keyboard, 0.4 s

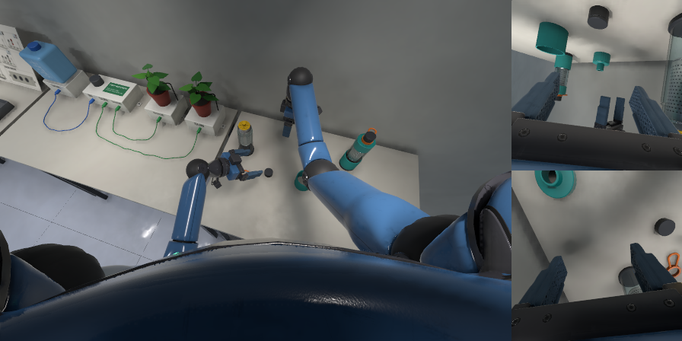R 140 681 548, 0 100 -1, -35 -1 -94, 86. L -13 703 383, 77 50 40, -46 0 89, 94. Base. Camera 850, 0 90 45, 100 0 0

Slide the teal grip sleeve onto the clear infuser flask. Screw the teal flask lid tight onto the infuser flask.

R> d44 f27 w5 q11 L> d66 f23 s20 e2
